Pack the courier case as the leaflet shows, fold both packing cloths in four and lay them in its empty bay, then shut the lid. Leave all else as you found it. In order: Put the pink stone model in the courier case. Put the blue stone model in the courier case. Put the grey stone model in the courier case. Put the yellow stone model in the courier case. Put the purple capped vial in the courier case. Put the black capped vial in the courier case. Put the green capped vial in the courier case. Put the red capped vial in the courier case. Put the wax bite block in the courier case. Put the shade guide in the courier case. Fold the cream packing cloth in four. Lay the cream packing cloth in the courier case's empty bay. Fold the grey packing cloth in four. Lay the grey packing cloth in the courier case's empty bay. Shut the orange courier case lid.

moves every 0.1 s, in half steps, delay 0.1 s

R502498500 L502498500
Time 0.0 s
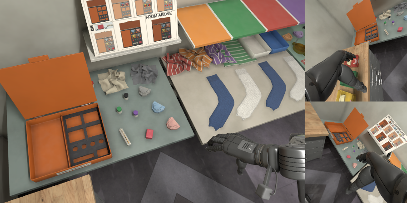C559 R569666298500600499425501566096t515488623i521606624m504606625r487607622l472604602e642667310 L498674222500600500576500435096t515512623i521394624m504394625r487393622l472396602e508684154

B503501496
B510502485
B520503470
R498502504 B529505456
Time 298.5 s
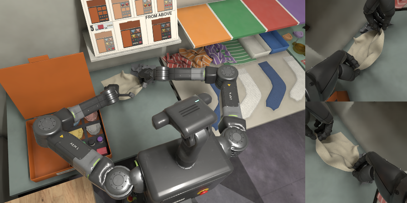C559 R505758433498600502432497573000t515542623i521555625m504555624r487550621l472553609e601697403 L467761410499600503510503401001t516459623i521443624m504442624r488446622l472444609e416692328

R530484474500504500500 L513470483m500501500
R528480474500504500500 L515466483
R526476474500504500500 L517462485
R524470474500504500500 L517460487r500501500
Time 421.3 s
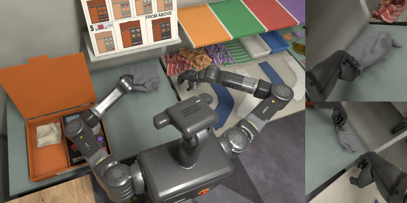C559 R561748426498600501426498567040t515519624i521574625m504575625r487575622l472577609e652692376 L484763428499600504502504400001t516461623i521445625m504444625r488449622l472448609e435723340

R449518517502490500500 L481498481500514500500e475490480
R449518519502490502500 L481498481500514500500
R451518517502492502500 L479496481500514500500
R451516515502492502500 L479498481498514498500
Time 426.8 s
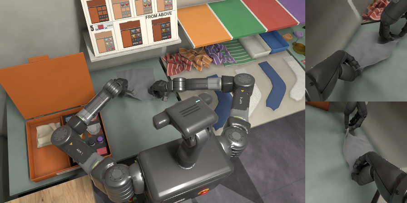C559 R525771423497600502418496557015t516534622i521562624m504567625r487563622l472565609e621703397 L476763420501600504480504402001t516461623i521445625m504444625r488449622l472448609e424721331

Ri500497499m500497499r500497500l501497500
Rt500503499m500497499r500497500l501497500
Rt500503500i500497500m500497500
Rm500498500l500498500
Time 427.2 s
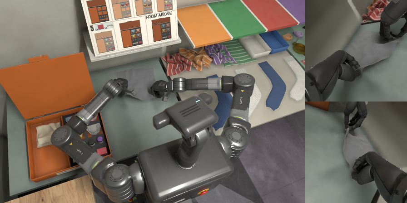C559 R525771423497600502418496557009t516536622i521559624m504563624r487559622l473562609e622703397 L476763420501600504480504402001t516461623i521445625m504444625r488449622l472448609e424721331

Rr500499500
Rt500503500i500498500m500497500r500498500l500498500
Rt500503499i500498499r500497500l500498500
Ri500497499l500497500
Rt500503499m500497499r500497500
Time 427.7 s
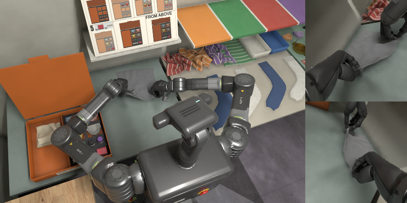C559 R525771423497600502418496557002t516541622i521555624m504560625r487556622l473558609e622703397 L476763420501600504480504402001t516461623i521445625m504444625r488449622l472448609e424721331

Ri500498500l500498500
Rt500501500m500499500
Rt499496503i500501502m500498501r500495500l500495500
Rt499497503i500499502r500494500l500495500
Rt499498502i500498501m500497501r500494500l500494500
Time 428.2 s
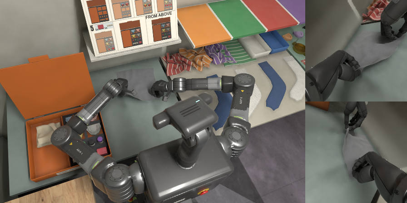C559 R525771423497600502418496557000t516541623i521555625m504557625r487552622l472554610e622703397 L476763420501600504480504402001t516461623i521445625m504444625r488449622l472448609e424721331

Rt499502501i500495500m500496500
Rt500503501i500494499m500495500
Ri500494499m500495500
Rt500505500m500495500
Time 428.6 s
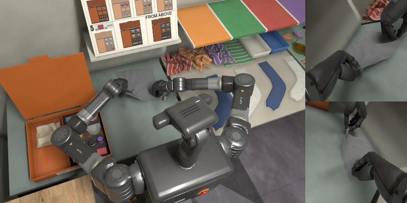C559 R525771423497600502418496557000t515541625i521552626m504552625r487547622l472549610e622703397 L476763420501600504480504402001t516461623i521445625m504444625r488449622l472448609e424721331

Rt500506499m500495500
R502498498t500505498i499495498m500499499 L504498498
R502492498t501510496i499492497m500499498 L510498497
R500488498t501513495i499491497m500498498 L514498495
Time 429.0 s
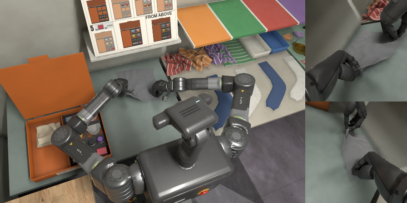C559 R525771423497600502418496557000t515541625i521550625m504549625r487547622l472549609e622703397 L477763420501600504480504402001t516461623i521445625m504444625r488449622l472448609e425721331

R500484498 L512498495
L508498495
hold
Rt501503499i499499499m500501500r500504500l500503500
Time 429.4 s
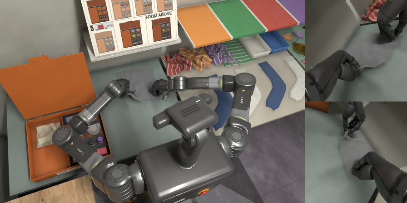C559 R525769423497600502418496557000t514542625i522550626m504549625r487547622l472549609e622702397 L479763420501600504480504402001t516461623i521445625m504444625r488449622l472448609e425722331

hold
Rt501505498i499498499m501500500l500503500
Rt501509497i499495498m501498499
R498498498t501507498i500496499m500500499r500502500l500502500
R496498500t501495500i500506500m499509501r500509500l499509501 L502498498
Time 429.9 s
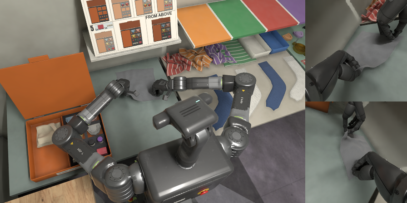C559 R525769423497600502418496557000t514543624i521552626m504550625r487551622l472552609e622702397 L479763420501600504480504402001t516461623i521445625m504444625r488449622l472448609e425722331

R496498502502500502500t501481500i500518500m500516501r500516500l499519501 L504498498
R496498502t500475500i501521499m500519501r500519500l500521500 L506496496
R496498502502500502500i500518499m500515499l501513499 L506496496
R494498502t500489500m500511500r500511500l501508499 L506498496
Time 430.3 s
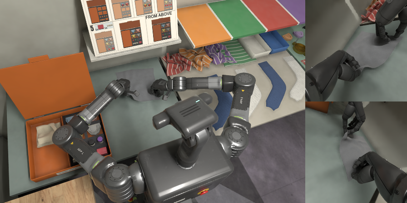C559 R524769423496600503418495557021t515529625i521566626m504564626r487565622l471569611e622702397 L480763420501600504480504402001t516461623i521445625m504444625r488449622l472448609e425722332

R496500502502500502500m500506500l501504499 L504498496
R498502500 L504498496
R500504500l500502500 L504498496
R500506500 L506498496
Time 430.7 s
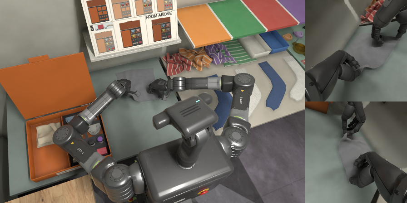C559 R523769424495600504418493557042t515518625i521575625m504575626r487576622l473577609e621703397 L481763419501600504480504402001t516461623i521445625m504444625r488449622l472448609e426722332

R500506498 L506498496
R500506498 L506498496
R500504498 L506498496
hold
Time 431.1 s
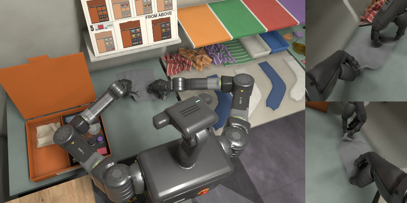C559 R523771424494600504418493557042t515518625i521575625m504575626r487576622l472578609e621704397 L482763419500600504480504402001t516461623i521445625m504444625r488449622l472448609e426722332

hold
hold
Rt500506500i500496501m500495500r500494500l500496500
hold
Ri500496500m500494500r500494500l500496500
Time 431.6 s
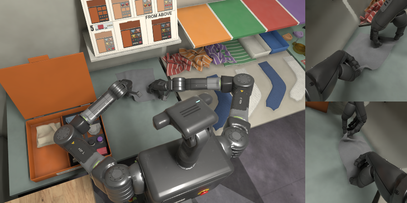C559 R523771424495600504418494557041t515518625i521575625m504574626r487575622l472577609e621704397 L483763419501600504480504402001t516461623i521445625m504444625r488449622l472448609e426722332

Rt500501500m500499500r500496500l500495500
Rt501505499i500496499m500498499r500494500l500492500
Rt500501500i500498500m500499500r500499500l500499500
Rt500502500i500499500m500499500r500498500l500497500
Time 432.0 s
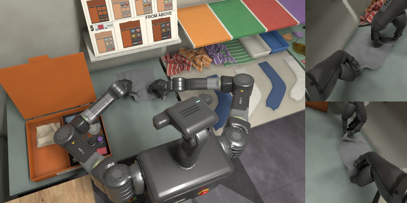C559 R523771424495600504418494557032t515523624i521570625m504570625r487568622l472571609e621704397 L483763419501600504480504402001t516461623i521445625m504444625r488449622l472448609e426722332

Rt500505499i500498500m500498500r500498500l500497500
R502504496t501510498i500496499m500496499r500496500
hold
R500502498i500497499l501498500
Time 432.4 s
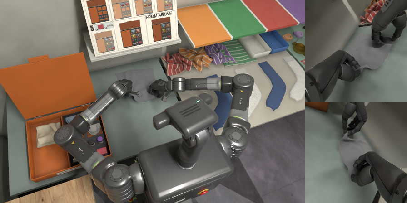C559 R523771424495600504418493557021t515530623i521566625m504566625r487564622l472566610e621704397 L483763419501600504480504402001t516461623i521445625m504444625r488449622l472448609e426722332

Rt500500501i500499500r500498500l501498500
Rt500497501
Ri500501501r500498500l500498500
Rt500496501m500499501
hold
R500502498498500498500t499496501r500499500l500499500
